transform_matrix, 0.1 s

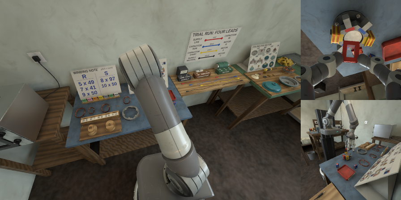R 567 -36 131, 4 -38 -92, 94 -29 16, 23, tips 0 -26 175, 30 94 176, 0 21 177, -30 95 176. Base. Camera 15 141 870, 63 -13 -77, -20 -98 0
matrix: 0.327 0.944 0.042 0.567 0.878 -0.287 -0.384 -0.036 -0.350 0.163 -0.922 0.131; gripper: 0.023; thumb: 0.000 -0.026 0.175; index: 0.030 0.094 0.176; middle: 0.000 0.021 0.177; ring: -0.030 0.095 0.176
base: 0.000 0.000 0.000

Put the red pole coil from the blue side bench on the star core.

matrix: 0.129 0.990 0.051 0.570 0.813 -0.076 -0.577 0.008 -0.568 0.116 -0.815 0.125; gripper: 0.009; thumb: 0.000 -0.003 0.166; middle: 0.000 -0.012 0.161
